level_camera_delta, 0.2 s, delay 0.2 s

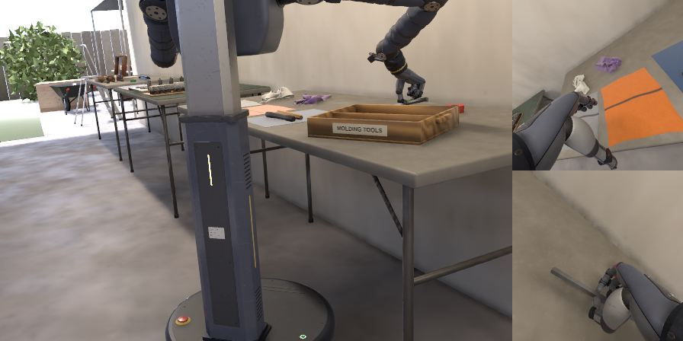R 513 247 1715, 0 100 0, 90 0 44, 3, tips 18 33 107, 18 57 108, 6 45 63, -10 43 56, -22 42 51. L -187 64 2141, 0 100 0, -77 0 -64, 96, tips 15 12 123, 21 -106 124, 4 -106 125, -13 -107 122, -28 -104 102. Base. Camera 1086, -2 25 97, 100 8 0

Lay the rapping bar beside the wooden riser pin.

R455497552501501500497t500507496i501493496m500500500r500499499l501500500 L500500500500500500500 B500500500
